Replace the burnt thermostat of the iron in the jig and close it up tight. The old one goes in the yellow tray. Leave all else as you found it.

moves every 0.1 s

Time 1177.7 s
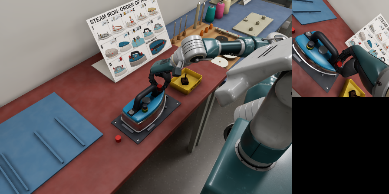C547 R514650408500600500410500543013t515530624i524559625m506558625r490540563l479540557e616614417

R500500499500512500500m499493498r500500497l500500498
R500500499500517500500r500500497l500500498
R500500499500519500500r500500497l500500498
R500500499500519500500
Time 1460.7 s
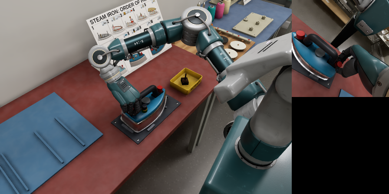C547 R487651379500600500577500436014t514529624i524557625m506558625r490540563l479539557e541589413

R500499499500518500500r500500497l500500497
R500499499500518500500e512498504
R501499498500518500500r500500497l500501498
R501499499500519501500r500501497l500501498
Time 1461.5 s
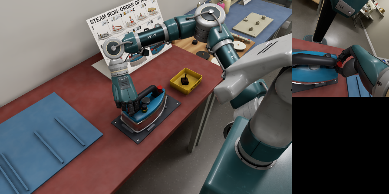C547 R487651378500600500532500405013t514530624i524557625m506558626r490541558l479540552e553589418

R500500498500519500500
R500499498500519500500
R500499498500518500500m500494497r500501499l500501499
R500499498500513500500
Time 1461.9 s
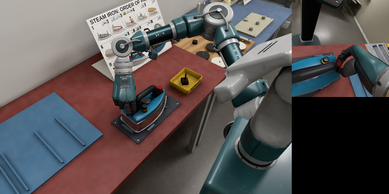C547 R486651378500600500504500400013t514529624i524557625m506558625r490542557l479541551e559588419

Re506497500
R501499499
hold
hold
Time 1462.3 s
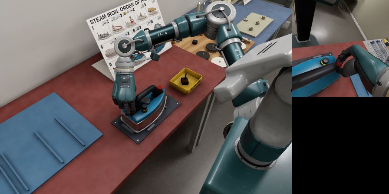C547 R486651378500600500499500400014t514529625i524557625m507558625r490543556l479542551e560587419

Rt501504499i500498500m500497499
R501499499500501500500t500499500i500501500m500499500
Rm500501500
Rt500499500i500502500m500502500
Rt500498500i500502500m500502499
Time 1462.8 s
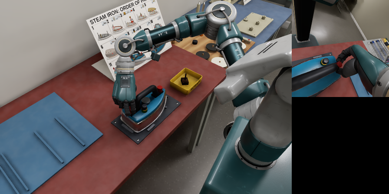C547 R487651378500600500499500400017t514528625i524559625m507561626r490543556l479542551e561587419

Rt500497500i500504500m500503500
Rt501497500i500507500m500507500r500498503l500499501
Rt501500500m500505500r500498507l500498505
hold
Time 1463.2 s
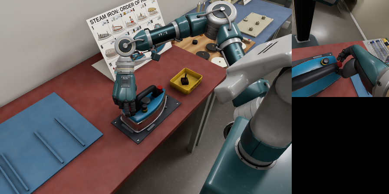C547 R487651378500600500499500400026t514525625i524566625m507566625r490541561l478540554e561587419

R500500498r500499506l500499505
R500500498500495500500l501499504
R500500499500487500500t500501500l501500503
R500500499501483500500r500500501l500500502
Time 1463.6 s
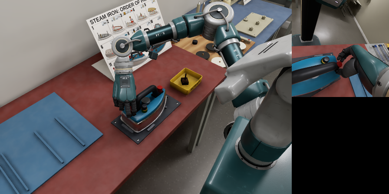C547 R486651378500600500511500401025t515526625i524566625m507566625r490540565l479539559e558588419

R501500498501482500500l500500501
R501499498500482500500
R501500498500482500500
R501500499500482500500
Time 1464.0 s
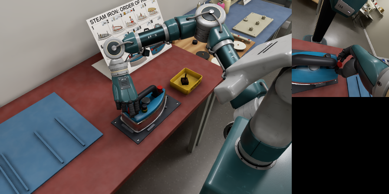C547 R487651378500600500537500407025t515527625i524566625m507567625r490540566l479539559e552589418

R501499499500482500500
R501499499500482500500
R500500499501482500500e485498494
R500500499501481500500
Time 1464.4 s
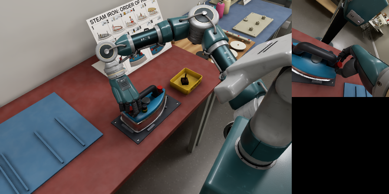C547 R487651379499600500561500421025t515527625i524566625m507567625r490540566l479539559e546589415

R501500499500481500500
R501500499500482500500
R501500499500482500500
R500499498501482500500
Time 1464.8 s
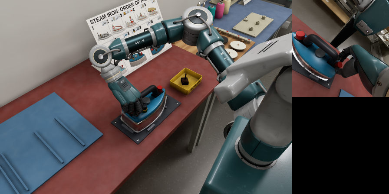C547 R487651379499600499581500441025t515527625i524566625m507567625r490540566l479539559e541589413

R500499498501482500500
R501499498500487500500
hold
hold
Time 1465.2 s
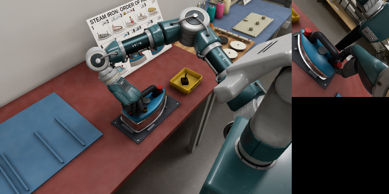C547 R487651378499600499589500454025t515526625i524566625m507567625r490540566l479539559e538589412

R500500499501500500500
R500500498t501501499
Rt501502499m499499500
Rt500501500i500495500m499495500
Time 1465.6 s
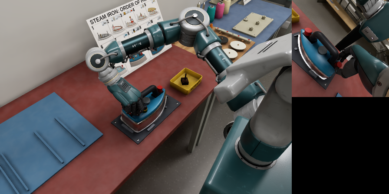C547 R487651378499600500589501454025t515527624i524566625m506566625r490540566l479539559e538589412

Rt500499500
Ri500495500m500495500
Ri500495500m500495500
Ri500495500m500495500
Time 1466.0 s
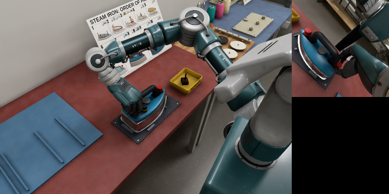C547 R487651378499600500589501454019t515526624i524559625m506559626r490540566l479539559e538589412

Ri500495500m500495500
Ri500495500m500495500
Rt500501500i500499499m500499499
Rt500507499i499497499m500498498r500500499
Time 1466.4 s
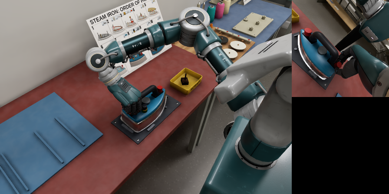C547 R487651378499600500589501454014t515526624i524555625m506555625r490540566l479539559e538589412

Rt501511498i499496498m500496498r500500497l501500497
R500500499500505500500i499496499
R500500499500512500500t500501500i499500500m500501500r500500501l500500501
R500500499500517500500t500504500i499499500m500498499r500501500l500500501
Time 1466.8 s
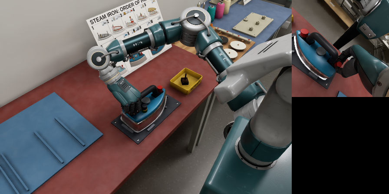C547 R487651378499600500583500444010t514530624i523555625m506555625r491540564l479539558e539589412

R500500499500518500500r500501498l500501498e510498504
R500500499500518500500t502505499
R500500499500519500500i500498499m500496498r500500497
R500500499500519500500r499500497l500500498
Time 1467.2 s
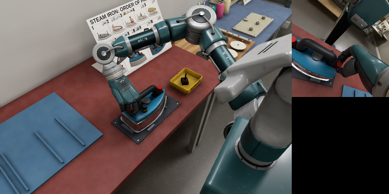C547 R487651378500600500564500423010t514531624i523554625m506556625r491541561l479540555e544589414

R501500499500519500500l500501498
R501500499500518500500t503506499i499497499r500501498l500501498
R501500499500518500500m499495498r500501498l500501498
R501500499500519500500r500501498l500501498
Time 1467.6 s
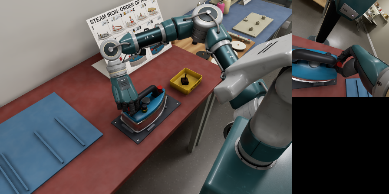C547 R487651378500600500540500408009t514531624i523554625m506555625r490541558l478541553e549589417

R501500499500519500500r500501498l500501498
R500500499500518500500t503506498
R501500499500518500500
R501500499501519500500r500501499
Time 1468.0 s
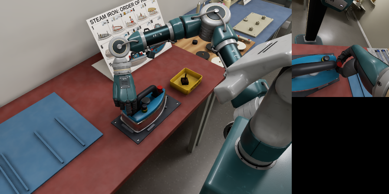C547 R486651378500600500513500401009t514531624i523554625m506555625r490542557l478542551e556589419

R501500499501518500500e516495502
R501500499500513500500
R501500499500506500500
hold
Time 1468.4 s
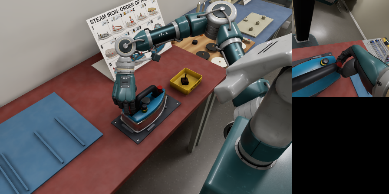C547 R486651378500600500497500400009t514531624i523554625m506555625r490543556l478542551e561587419

hold
Rt501504499i500498499m500497498
Rt500501500i500499500m500499500
Rt500499500i500501500m500501500
Rt500498500i500502500m500502500
Rt501498500i500502500m500502500
Rt501497500i500503500m500503500
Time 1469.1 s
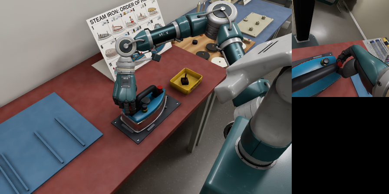C547 R487651378500600500498500400014t514528624i523557625m505558625r490543556l478542551e561587420

Rt501495500i500508500m500507500r500499502l500499501
Ri500509500m500508500r500499505l501498505
Rr500497506l501498506
Rt500500501m501503500r500498506l501498505
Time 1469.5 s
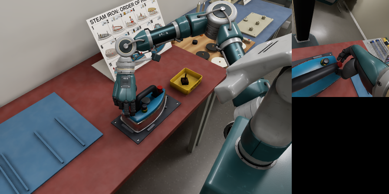C547 R487651378500600500498500400027t515524624i523566625m506566625r491540562l478540556e561587419

R500499499500498500500t500502500r500499505l501499503
R500499499500492500500t500503500i500501500l500500502
R501500499500485500500t500502500
R501500498500482500500l500500501
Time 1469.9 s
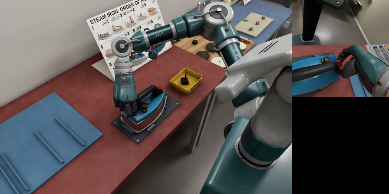C547 R487651378500600500513500401025t515527624i523567625m506566625r490540565l479539559e558588419

R500499498501481500500
R500499499501481500500
R501500499500482500500
R501500499500482500500
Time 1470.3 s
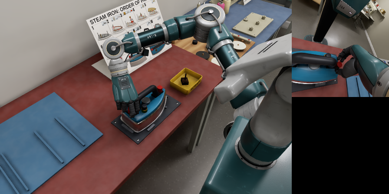C547 R487651378499600500540500408025t515527624i523567625m506566625r490540566l479539559e551589417

R501499499500481500500
R501499498500481500500
R500499499501482500500
R500499499501482500500e486497493
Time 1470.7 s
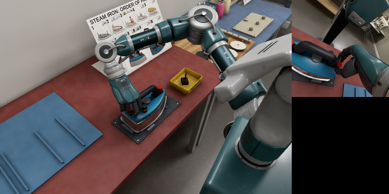C547 R487650379499600500564501423025t515527624i523567625m506566625r490540566l479539559e545589415

R501500499500482499500
R501500499500482499500
R501500499500481500500
R501500498501481500500
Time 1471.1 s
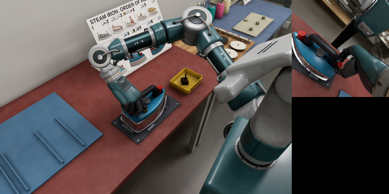C547 R487651379500600499583500444025t515527624i523567625m506566625r490540566l479539559e540589413

R501499498501483500500
R500499498500490500500
hold
hold
Rt500503500i500498500m500497500
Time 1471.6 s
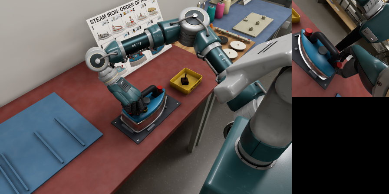C547 R487650379500600499589500455025t515526624i523567625m506566625r490540566l479539559e538589412

Rt500505500i500496500m500495500
Rt501500500m500495500
Rt500499500i500496500m500495500
Ri500496500m500495500
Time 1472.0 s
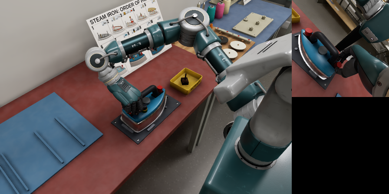C547 R487650378500600500589500455020t515527625i523563625m506561625r490540566l479539559e538589412

Ri500496500m500495500
Ri500496500m500495500
Ri500496500m500499500
R500500499501502500500i500496500m500500499
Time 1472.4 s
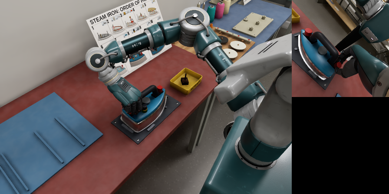C547 R487650378500600500589500455016t515526625i524557625m507557626r490540566l479539559e538589412

R499500499501509500500i500496500
R499500499500515500500t500504500i500499500m500498500
R499500499500518500500t500508499i499498499m499496499r500500499l500500499
R499500499500519501500t501510498i499497498m499494498r500500497l500500497
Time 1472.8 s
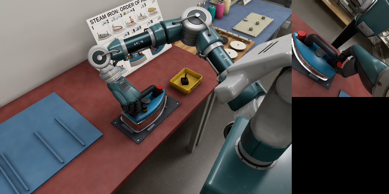C547 R487651379500600500579500439014t514528625i524556626m506558626r490540565l479539559e540589413

R499500499500519501500i499496498l501500497
R499500499500518500500t501507498r500500497e511498504
R499499498500518500500t501505499r500500497l501501498
R499499498500518500500t501506499l500500498
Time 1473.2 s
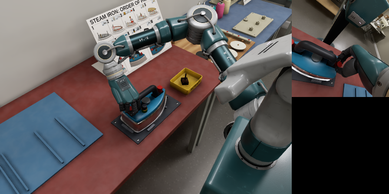C547 R487651378500600500559500419013t515529624i524557625m506557626r491540561l480539556e545588415

R499499499500519500500t500507498r500500497l500500498
R499499499500519501500t500508498l500500498
R499499499500518501500i499495498m500494497r499501498l500501498
R499499499500518500500t500507498r499501498l500501498
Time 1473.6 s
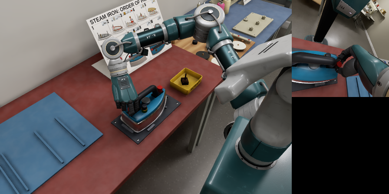C547 R486651378500600500534500406013t515530624i524557625m506557626r490540559l479540553e551589417

R499499499500519500500
R499499499500519501500
R500499499500518501500r500501499l500501499
R500499499500516500500
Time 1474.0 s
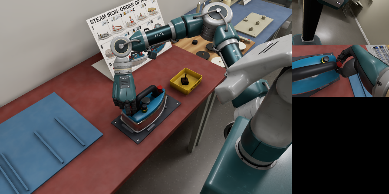C547 R486651378500600500507500400013t515529624i524557625m506557625r490541557l479541552e558588419

R500499499500510500500
Rr500502499
Rt500505499i499497499m500496498r500501500
Ri499496499l500500501
Rt500504499i499497499m500497498
Rt500501500i500499500m500499500l501500500
Rt500499500i500501500m500501500l500500499
Rt500499500i500501500
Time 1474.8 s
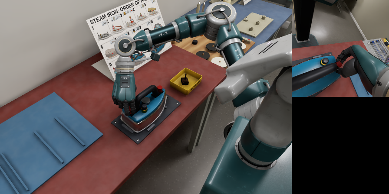C547 R486651378500600500498500400016t515528624i524559625m506559626r490542557l478541551e560588420

Rt500498500i500502500m500502500
Rt500497500i500502500m500502500
Rt500496500i500507500m500507500r500499501l501500501
Rt500499500i499508500m500507500r500499504l501499504
Rt500501500i499505500l500499503
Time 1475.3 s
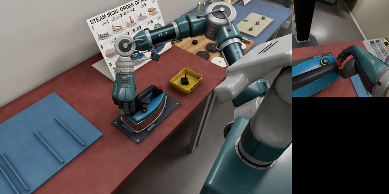C547 R486650378500600500498500400026t515525624i524566625m506566626r490541559l478541553e561588420

Rt500502500l500498505
R500500498500498500500r500498504l500500503
R500500498500492500500l500501503e492498498
R500500499501485500500r500499503l501500502
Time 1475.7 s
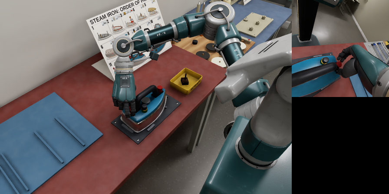C547 R486650378500600500507500400025t515526624i523567625m506567626r490540564l478540558e559588419

R500499499501482500500r500500502l500500501
R501500499500482500500l500499501
R501500499500481500500r500501502
R501500499500481500500
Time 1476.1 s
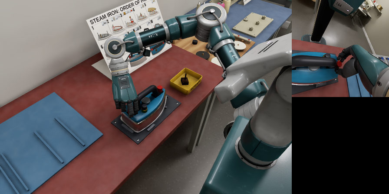C547 R486651379500600500534500406025t515526624i523567625m506567626r490540566l478539559e553588418

R501499498500482500500l501500501
R501499498501482500500
R501500498501482500500
R500500499500482500500
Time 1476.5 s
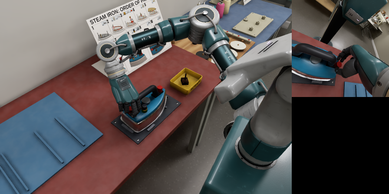C547 R487651378499600500558501419025t515526624i523567625m506567626r490541566l479539560e547589416

R500500499500481500500
R501500499501481499500
R501499499501482499500
R501499498500482500500e489497493
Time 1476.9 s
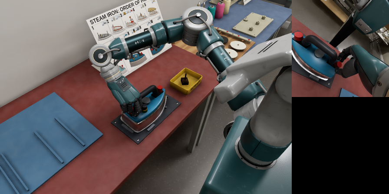C547 R487650379500600500579500438025t515526624i523567625m506567626r490541566l479539560e541589413

R501499498500482500500
R500499499500483500500
R500500499500490500500
hold
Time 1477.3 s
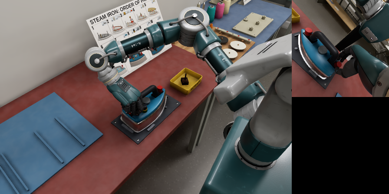C547 R487651378500600499589500455025t515526624i523567625m506567626r490541566l479539560e537589411

hold
hold
Rt500504500i500496500m500495500
Rt500506500i500495500m500494500
Rt500501500i500495500m500494500
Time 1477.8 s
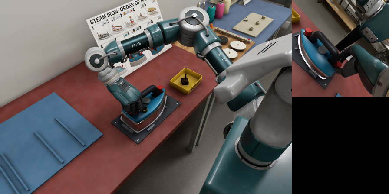C547 R487651379500600500589500454019t515528625i523563625m506562626r490541566l479539560e537589411

Ri500495500m500494500
Ri500495500m500494500
Ri500494500m500493500
R500499499501502500500i500494500m500499499
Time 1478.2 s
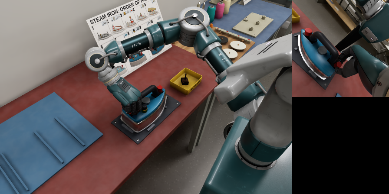C547 R487650378500600500589500454016t515527625i524557626m507557627r490541566l479539560e537588411

R499500499501509500500t500504499i500499499m500497498
R499500499500516500500t501509498i499498498m499495497r500500498l500500499
R500500499500519500500t501511497i499496498m499492497r500500497l500500497
R500499499500519501500t501508499i499497499m500494498
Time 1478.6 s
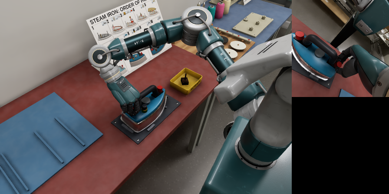C547 R487651378500600500576500435013t514529624i524557625m506557626r490541564l479539558e540589413

R500499499500518501500i499496499r500500497l501500497
R500499499500518500500t502508498m500493497r500500497
R500500499500519500500r500500497l500500498
R500500499500519500500t502509497r500500497l500500498
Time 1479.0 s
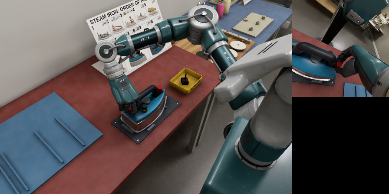C547 R487651378500600500555500417013t514529624i524557626m507557626r490540561l479540555e546589415

R500500499500518500500t502509498i499495498l500501498
R500500499500518500500r500501497l500501498e514497504
R500499499500519500500l500501498
R500499499500519500500
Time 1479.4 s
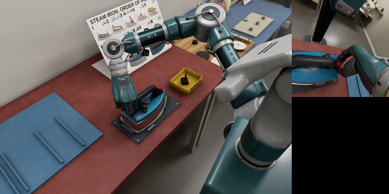C547 R486651378500600500530500405013t514529624i524557625m507557626r491541558l479541552e552588417

R501499499500518501500r499501498l500501499
R501499499500518501500
R501500499500519500500
R501500499500516500500
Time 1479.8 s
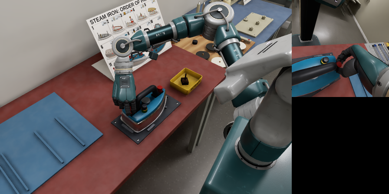C547 R486651378500600500503500400013t514529624i524557625m507557626r490542556l478542551e559588419

R501499499500509500500
hold
hold
R501500499t502506499i499497499m499495498r500501500
Rt501501500i500499500m500499500r500501500
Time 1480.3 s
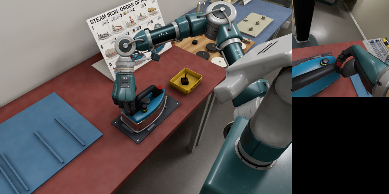C547 R486651378500600500498500400013t514529624i524557625m506557626r490542556l478542551e561588420

Rt500499500i500501500m500501500r500499500
Rt500499500i500502500m500502500r500499500
Rt500498500i500502500
Rt500497500i500503500m500502500
Rt501495500i500507500m500508499r500500502l500499501
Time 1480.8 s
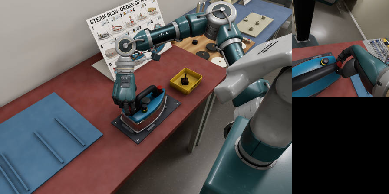C547 R486651378500600500498500400020t514526625i524560625m506561627r490541557l478542551e561588420

Rt501498500i500507500m500510499r500500504l500498504
Rt501501500m500506499r500499503l500499503
Rt501503500m500501500r500499506l501499506
R500499498501498500500r500499505
